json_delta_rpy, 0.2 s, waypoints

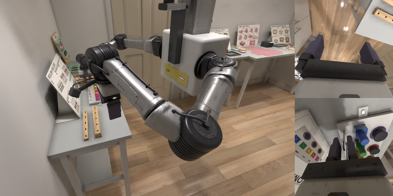R 482 -537 76, -3 0 -100, -99 15 3, 18. L 494 165 286, 0 0 -100, 0 -100 0, 94. Base. Camera 590 616 601, -40 -74 -53, -88 47 0

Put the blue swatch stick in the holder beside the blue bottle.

{"right": {"position": {"x": -1.0, "y": -0.2, "z": 11.0}}}
